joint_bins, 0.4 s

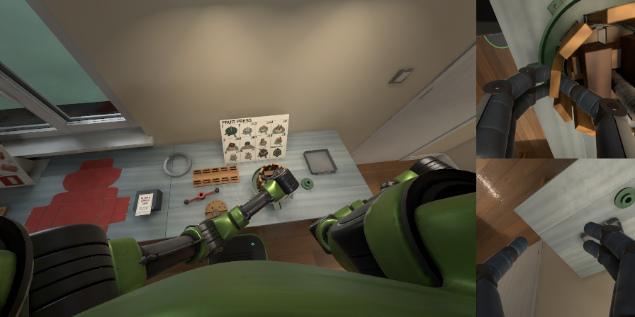R joints 66 12 118 -25 -95 -135, 245 -674 312, 15 -8 -98, 47 88 0, 65, tips 0 -42 145, 12 41 147, -12 40 147. L joints -62 16 89 -25 -80 -136, 359 -219 175, -8 3 -100, 95 -29 -9, 6, tips 0 11 145, 12 -12 146, -12 -12 146. Torso joints 740. Base. Head -6 59. Camera 100 -10 950, 51 -5 -86, -10 -99 0

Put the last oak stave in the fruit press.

128 128 128 128 128 128 132 128 128 128 128 128 128 128 128 128 128 128 127 128 129 128 0 128 128 128 128 128 128 128 128 128 128 128 128 128 128 128
